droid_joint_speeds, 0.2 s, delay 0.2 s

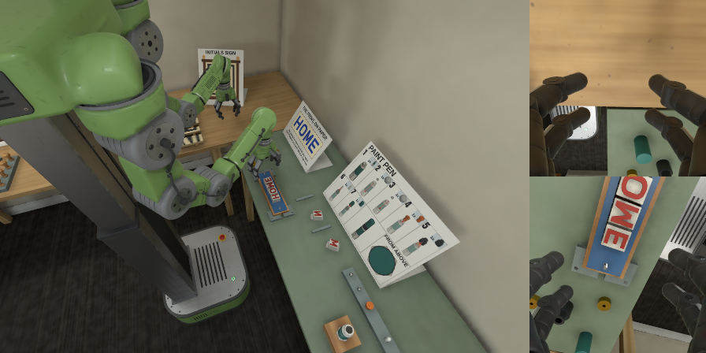R joints -39 -4 37 70 134 128 -27, 402 66 111, 0 0 -100, -94 -34 0, 94, tips 19 -56 147, 18 54 147, -18 52 147, -18 -54 147. L joints 45 -14 44 74 133 130 -93, 349 467 116, 0 0 -100, 100 -1 0, 54, tips 18 35 147, 18 -35 147, -18 -35 146, -18 36 147. Torso joints 786. Base. Camera 177 -598 920, 20 59 -78, 94 -34 -1

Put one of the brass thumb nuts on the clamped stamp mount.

[-0.24, 0.38, -0.24, -0.37, 0.19, -0.32, -0.30, 0.47, 0.000, 0.026, 0.000, 0.000, -0.033, 0.000, 0.000, -0.035, 0.000, 0.000, 0.034, 0.000, 0.00, 0.00, 0.00, 0.00, 0.00, 0.00, 0.00, 0.57, 0.000, 0.000, 0.000, 0.000, 0.000, 0.000, 0.000, 0.000, 0.000, 0.000, 0.000, 0.000, 0.000, 0.000, 0.000, 0.00]
